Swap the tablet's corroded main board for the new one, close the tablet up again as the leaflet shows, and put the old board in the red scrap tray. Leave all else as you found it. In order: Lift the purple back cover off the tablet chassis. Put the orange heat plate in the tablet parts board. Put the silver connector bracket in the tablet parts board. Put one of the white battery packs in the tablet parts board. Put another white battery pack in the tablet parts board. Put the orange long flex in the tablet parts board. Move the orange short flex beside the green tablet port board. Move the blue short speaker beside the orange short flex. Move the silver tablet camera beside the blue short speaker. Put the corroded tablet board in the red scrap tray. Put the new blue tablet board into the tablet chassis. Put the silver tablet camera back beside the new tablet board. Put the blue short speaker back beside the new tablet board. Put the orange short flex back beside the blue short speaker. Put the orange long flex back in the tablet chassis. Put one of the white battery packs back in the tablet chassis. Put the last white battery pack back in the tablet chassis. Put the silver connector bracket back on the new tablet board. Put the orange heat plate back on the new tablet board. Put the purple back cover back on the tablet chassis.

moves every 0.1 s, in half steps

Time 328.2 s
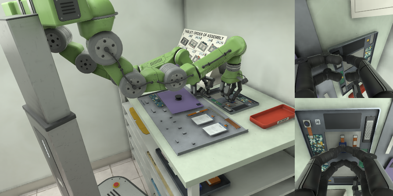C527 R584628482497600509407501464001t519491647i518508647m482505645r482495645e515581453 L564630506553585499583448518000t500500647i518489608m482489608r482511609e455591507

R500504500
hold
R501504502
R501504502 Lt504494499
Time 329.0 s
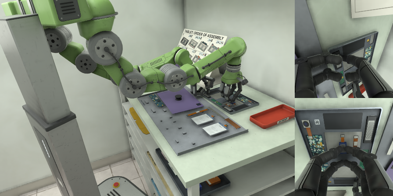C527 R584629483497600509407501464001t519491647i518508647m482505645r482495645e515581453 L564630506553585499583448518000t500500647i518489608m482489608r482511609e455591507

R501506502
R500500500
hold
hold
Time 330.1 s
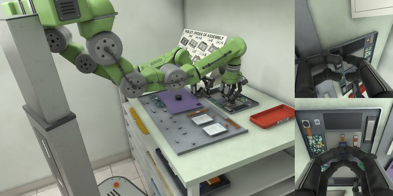C527 R584628483497600509407501464001t519491647i518509647m482506646r482494645e515581453 L564630506553585499583448518000t500500647i518489608m482489608r482511609e455591507

Rt500496500m500507501
Ri500505500
Ri500503500
Ri500501500
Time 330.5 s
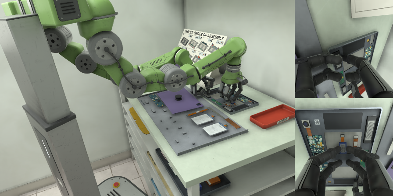C527 R584629483497600509407501464009t519487647i518513646m482512647r482488646e515581453 L564630506553585499583448518000t500500647i518489608m482489608r482511609e455591507

Lt503494499
R500496500
R500492500
R502486499
R506482498
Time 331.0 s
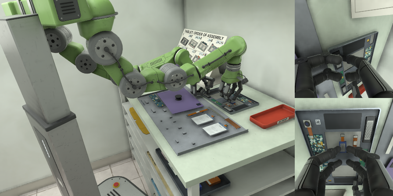C527 R585627483497600510407501464009t519487647i518513646m482512647r482488646e515581453 L564630506553585499583448518000t500500647i518489608m482489608r482511609e455591507

R514478497 Lt503494498
R523476498
R535476496
R540480492
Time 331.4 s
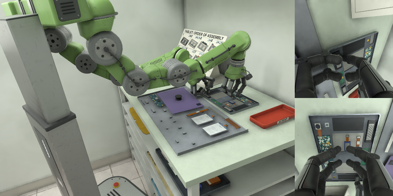C527 R589622482497600509407501464009t519487647i518513646m482512647r482488646e520576454 L564630506553585499583448518000t500500647i518489608m482489608r482511609e455591507

R542486491
R536492493
R520496497
R506498500
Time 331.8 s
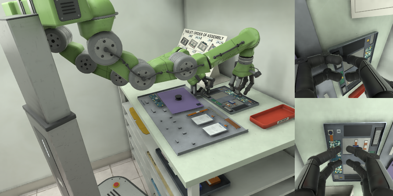C527 R596620480497600509407500464009t519487647i518513646m482512647r482488646e526570454 L564630506553585499583448518000t500500646i518489608m482489608r482511609e455591507

hold
hold
Rt500499501i500501501m500501501r500499501 Lt504493499
Rt500488504i500512504m500512504r500488504
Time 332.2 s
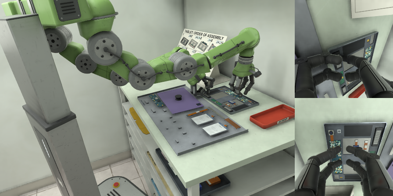C527 R596620480497600509407501464010t519487647i518513647m482513647r482487647e525571454 L564630506553585499583448518000t500500646i518489608m482489608r482511609e455591507

Rt500470506i500533506m500533506r500467506
Rt500451502i500550502m500551502r500449502
Rt500453496i500549496m500550496r500450496
Rt500469495i500533494
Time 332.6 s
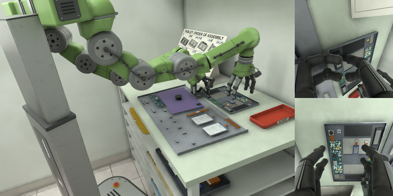C527 R596620480497600509407501464101t519441651i518558651m482558652r482442651e525571454 L564630506553585499583448518000t500500647i518489608m482489608r482511609e455591507

Rt500484495
hold
hold
R500500500500502500500t500509500i500497500m500497500r500503500 L492530501
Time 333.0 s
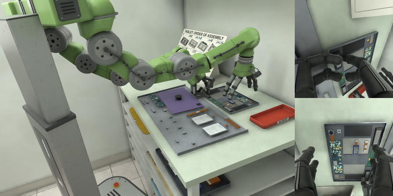C527 R596620480497600509407501464126t519425646i518574647m482574647r482427647e525571454 L564630506553585499583448518000t500500647i518489608m482489608r482511609e455591507

R502500499500504500500t500514501i500491500m500491500r500509500 L492528501
R502502499500510500500t500513500i500489500m500489500r500512500 L492524501
R504500501499514498500t500509499i500490499m500490499r500511499 L494520500
R506500498499518498500t500505499i500490499m500490499r500510499 L494514500
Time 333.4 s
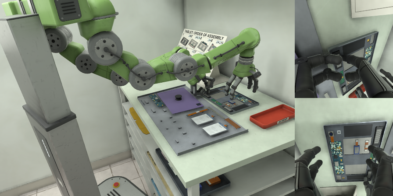C527 R597620480498600510405501470106t519440647i518562647m482562647r482439647e525571454 L564629506553585499584448518000t501500647i518489608m482489608r482511609e456591507

R508500497500522500500t500504500i500490500m500490500r500511500 L494510502
R509500497500528500500t500504500i500489500m500489500r500512500 L492506503t502494498
R509500497499532498500t500505500i500488500m500488500r500513499 L492500503
R509500495499534498500t500507500i500489497m500489497r500512494 L492494503
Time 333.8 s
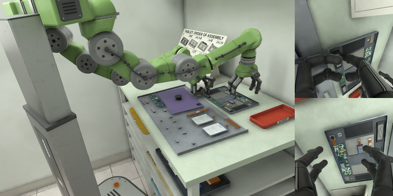C527 R600621479500600509401501488087t519446647i518550647m482549647r482452646e526572453 L564629506551586499584450518000t502499647i518489608m482489608r482511609e456591507

R511500494500536500500t500508500i500489492m500488491r500512488 L492488503
R512500493500538500500t500508500i500488486m500487486r500512486 L494484502
R512500493499538498500t500508496i500488487m500488487r500511490 L497482499t498502500
R511502494499536498500t500509492i500489491m500490492r500511495 L497482499t497505501
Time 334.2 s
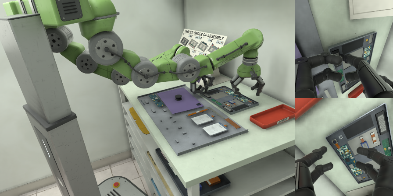C527 R603621479503600509401501515061t519456646i518533634m482533634r482468632e527572453 L563627506551586499585450518000t503494645i518489608m482489608r482511609e456590507

R511502496499536498500t500509489i500489496m500490497r500510498 L496482499
R511504496499536498500t500512488i500491499m500491499r500511499 L496484501t499504501
R513502495499536498500t500510492i500488500m500487500r500511500 L498488501
R512500493500536500500t500508495i500493500m500494500r500505500
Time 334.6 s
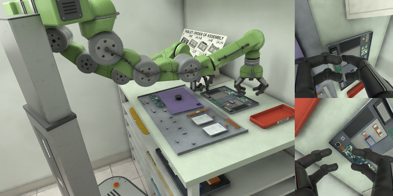C527 R606622478506600507408502540036t519470632i518522631m482521631r482481631e529572453 L563624506551586499585450518000t500500647i518489608m482489608r482511609e456589507

R512500493500536500500t500506499i500495500m500495500r500505500 L497496499
R511500496499536498500t500505500i500496500m500496500
R509502497497536499500t500507500
R509504497498536501500t500507500
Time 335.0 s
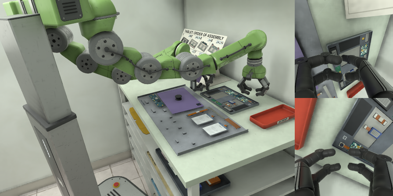C527 R609623477507600505422502562022t519477631i518516631m482515631r482485631e531571454 L563623506551586499585450518000t500500647i518489608m482489608r482511609e457589507

R509504495500536500500t500507500
R509506495499536498500t500506500
R507508495499536498500t500501499i500497499m500498499r500502499
R505508496500536500500t500503497i500493496m500494496r500507496
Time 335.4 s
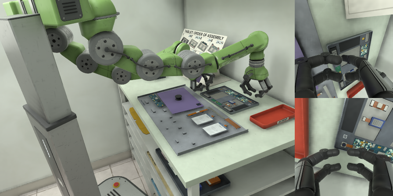C527 R612625476508600502441503580014t519484631i518514631m482514631r482486631e532569454 L563623506551586499585450518000t500500647i518489608m482489608r482511609e457589507

R502512495500536500500t500501500i500501500m500501500r500499500
R503512497499534498500i500502501r500498501
R499514498500530500500
R497510499500518500500
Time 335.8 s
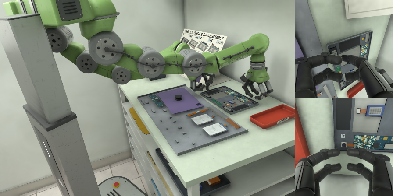C527 R614628475508600500462503592012t519485631i518514630m482514631r482486630e534568455 L563623506551586499585450518000t500500647i518489608m482489608r482511609e457589507

R496508499
R496506499
R496504499
R496502499
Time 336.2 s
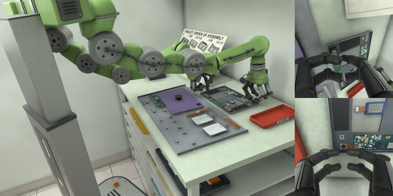C527 R614630475508600500464503593012t519485631i518514631m482515631r482486630e534568455 L563623506551586499585450518000t500500647i518489608m482489608r482511609e457589507

hold
R494498500
hold
hold
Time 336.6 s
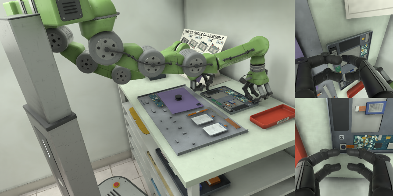C527 R614630475508600500464503593012t519485631i518514631m482515631r482486630e534568455 L563624506551586499585450518000t500500647i518489608m482489608r482511609e457589507

hold
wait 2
R493494498
R490494497
hold
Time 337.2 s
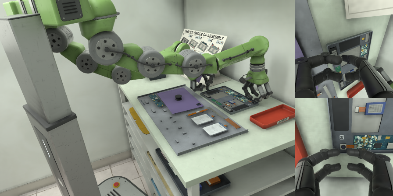C527 R613630475508600500464503593012t519485631i518514631m482515631r482486630e533569455 L563624506551586499585450518000t500500647i518489608m482489608r482511609e457589507

hold
hold
hold
L500498500
L506498498
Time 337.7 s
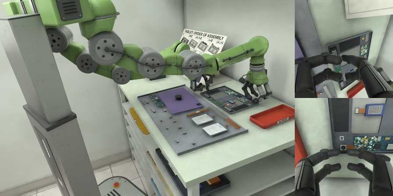C527 R613630475508600500464503593012t519485631i518514631m482515631r482486630e533569455 L564624506551586499585450518000t500500647i518489608m482489608r482511609e457589507

L513500495
L519502493501500502500
L521502493
L521500493
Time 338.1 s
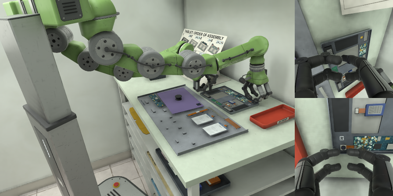C527 R613630475508600500464503593012t519485631i518514631m482515631r482486630e533569455 L568624505550587499585451518000t500500647i518489608m482489608r482511609e460584506

L521502493500500500500
L517506494
L511512494500500500500
L503516497
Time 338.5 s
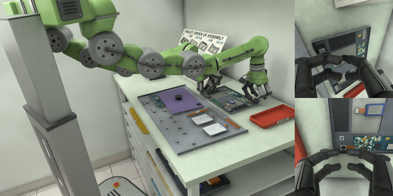C527 R613630475508600500464503593012t519485631i518514631m482515631r482486630e533569455 L572626503549587499586452518000t500500647i518489608m482489608r482511609e464579506

L499514498500500500500
L498510501
hold
L496500499500500500500
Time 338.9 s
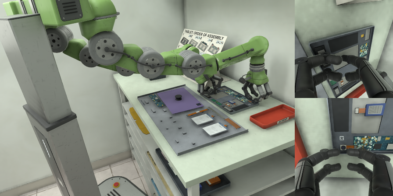C527 R613630475508600500464503593012t519485631i518514631m482515631r482486630e533569455 L572629503549587499586452518000t500500647i518489608m482489608r482511609e464578505

hold
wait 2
L496500501
L496506501
L496510501
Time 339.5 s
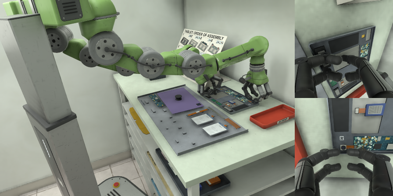C527 R613630475508600500464503593012t519485631i518514631m482515631r482486630e533569455 L572630503549587499586452518000t500500647i518489608m482489608r482511609e465578505

L496512499
L494516500
L493520498
L493526498
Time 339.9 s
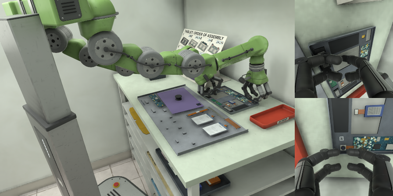C527 R613629475508600500464503593012t519485631i518514631m482515631r482486630e533569455 L573630503550586499585451518000t500500646i518489608m482489608r482511609e464578505

L493530498
L493534498t500500501
L493536498
L493538498
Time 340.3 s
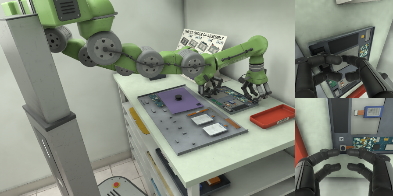C527 R612629475508600500464503593012t519485631i518514631m482515631r482486630e533569455 L573630503551586499585450518000t500499646i518489608m482489608r482511609e465578505

hold
L491540499t501501502
hold
hold
Lt501502502
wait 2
R502504499
R504508499 Lt502503503
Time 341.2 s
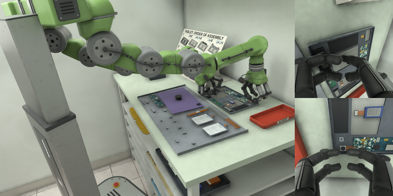C527 R612629475508600500464503593012t519485631i518514631m482515631r482486630e533569455 L573630503551586499585450518000t500499646i518489608m482489608r482511609e465578506

R504512499
R504510501499500503500
R504510501
R504510501 Lt502504503
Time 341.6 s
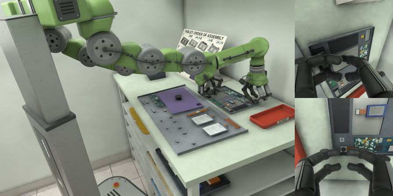C527 R613631475507600500464503593012t519485631i518514631m482515631r482486630e535566455 L573630503551586499585450518000t499499646i518489608m482489608r482511609e465578506

hold
hold
Lt503504503
L493540498
Lt503504503
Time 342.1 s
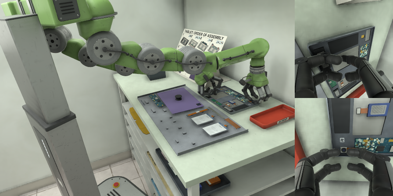C527 R613632475507600500464503593012t519485631i518514631m482515631r482486630e535566455 L573630503551586499585450518000t500499646i518489608m482489608r482511609e465578506

hold
Lt503505504
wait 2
R503504501
R503506501500502500500
R500506500
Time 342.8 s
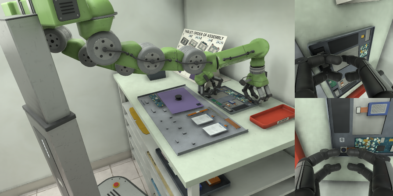C527 R613633475507600500465503594012t519485631i518514631m482515631r482486630e535566455 L573630503551586499585450518000t500499646i518489608m482489608r482511609e465578506

Lt503506504
R500506500
hold
R501506502501500502500
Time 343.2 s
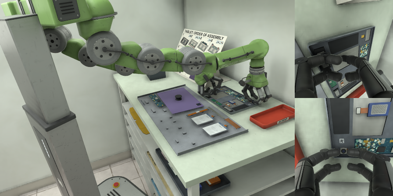C527 R613633475507600500465503594012t519485631i518514631m482515631r482486630e535567455 L573630503551586499585450518000t500500646i518489608m482489608r482511609e465578506

hold
Lt504506504
hold
R502504499
hold
Lt503506505
Rt499500500
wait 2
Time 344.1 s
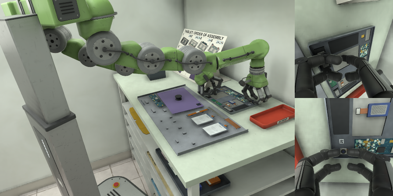C527 R613633475506600500465502594011t518486630i518514631m482515631r482486630e535566455 L573630503551586499585450518000t500499647i518489608m482489608r482511609e465578506

hold
Rt500502501i500497500m500497500r500503500
Rt501504501i500495500m500495500r500505500
R504504501t501504500i500495500m500495500
Rt501499500i500498500m500495500r500505500 Lt503507504
Rt500499499i500499499m500495500r500505500
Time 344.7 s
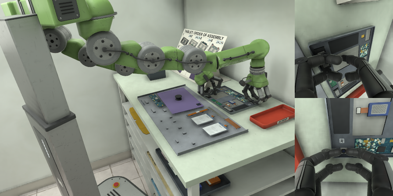C527 R613633475507600500465502594008t519488631i518512632m482510631r482491631e535565455 L573630503551586499585450518000t500500647i518489608m482489608r482511609e465578506

Rm500495500r500505500
R503504501t500502499i500496498m500497498r500502499
Rt500506497i500490495m500493494r500507495
Rt500510495i500485491m500488490r500512491 L494540500
Rt500511494i500484490m500487491r500513491
Ri500483490 Lt503507503
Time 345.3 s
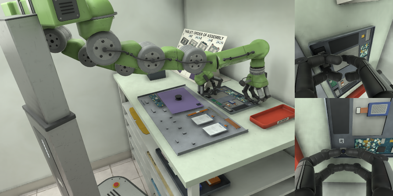C527 R613633475506600500465502594008t519488631i518512631m482506629r482494629e535565455 L573630503551586499585450518000t500500647i518489608m482489608r482511609e465578506

Rm500487492
R503506501
Rt500511493i500482489
Lt503505504
hold
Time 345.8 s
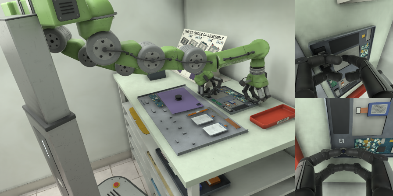C527 R613633475506600500465502594008t519488631i518512631m482506629r482494629e535565455 L573630503551586499585450518000t501501646i518489608m482489608r482511609e465578505

R502504499
Lt502504504
hold
R503502501
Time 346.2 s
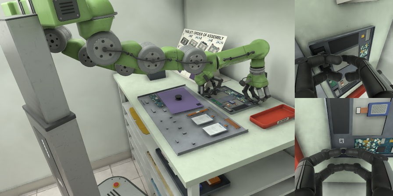C527 R613633475506600500465502594008t519488631i518512631m482506629r482494629e535565455 L573630503551586499585450518000t500500647i518489608m482489608r482511609e465578506

hold
hold
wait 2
R502500499 Lt503505503
R502498499
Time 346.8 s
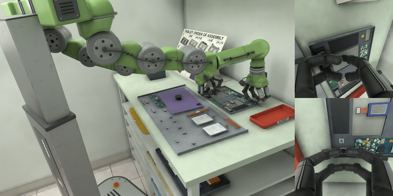C527 R613633475506600500465502594007t519488631i518512632m482506629r482494629e535565455 L573630503551586499585450518000t500500646i518489608m482489608r482511609e465578506

R503498501
R503496501 Lt503504504
hold
hold
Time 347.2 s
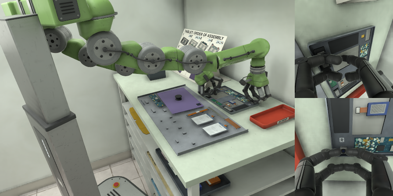C527 R613632475507600500465502594007t519488631i518511632m482506629r482494629e535565455 L573630503551586499585450518000t500500647i518489608m482489608r482511609e465578506

R501500502
hold
hold
R502500499
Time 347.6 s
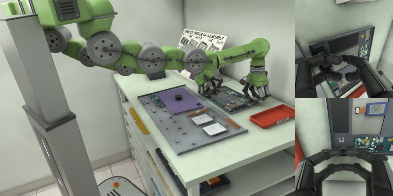C527 R613632475506600500465502594007t519488631i518511632m482506629r482494629e535565455 L573630503551586499585450518000t500500647i518489608m482489608r482511609e465578506

Lt503504503
hold
R500500500
hold
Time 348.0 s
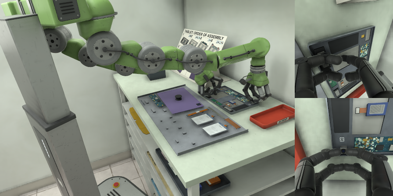C527 R613632475507600500465502594007t519488631i518511632m482506629r482494629e535565455 L573630503551586499585450518000t500500647i518489608m482489608r482511609e465578506

R501498502
hold
hold
R500502500
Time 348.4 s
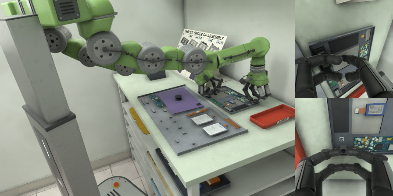C527 R613631475506600500465502594007t519488631i518511632m482506629r482494629e535565455 L573630503551586499585450518000t500500647i518489608m482489608r482511609e465578506

hold
hold
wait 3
R504504501
R507506502
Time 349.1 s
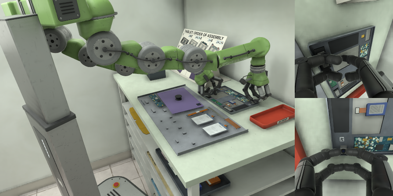C527 R613632475506600500465502594007t519488631i518511632m482506629r482494629e535564455 L573630503551586499585450518000t500500647i518489608m482489608r482511609e465578506

hold
hold
Lt503503503
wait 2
R500496500
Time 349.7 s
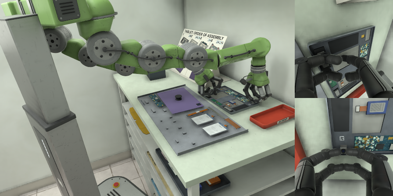C527 R614632475506600500465502594007t519488631i518511632m482506629r482494629e536563455 L573630503551586499585450518000t500500647i518489608m482489608r482511609e465578506

R498490501
R488488502
R477490506
R469496507
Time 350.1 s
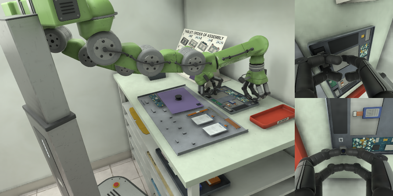C527 R611629475507600500465502594007t519488631i518511632m482506629r482494629e533569455 L573630503551586499585450518000t500500647i518489608m482489608r482511609e465578506

R464500507
R462504507
R463504509
R465506510
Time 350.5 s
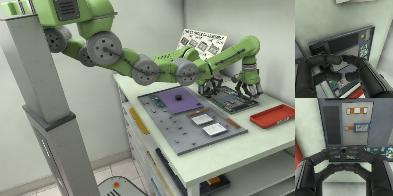C527 R604629477507600500465502594007t519488631i518511632m482506629r482494629e527578455 L573630503551586499585450518000t500500647i518489608m482489608r482511609e465578506

R471510508
R482514504
R492516503
R501512502
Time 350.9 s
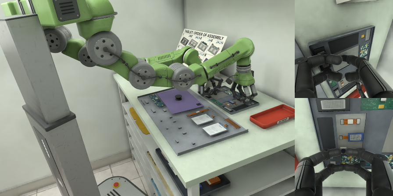C527 R599631478507600500465502594007t519488631i518511632m482506629r482494629e523582455 L573630503551586499585450518000t500500647i518489608m482489608r482511609e465578506

hold
hold
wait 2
R500504500
hold
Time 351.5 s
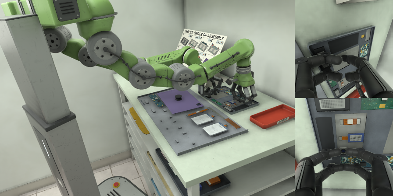C527 R599632478506600500465502594007t519488631i518511632m482506629r482494629e523583455 L573630503551586499585450518000t500500647i518489608m482489608r482511609e465578506

R500504500
R502504499
R502506499
R503506501
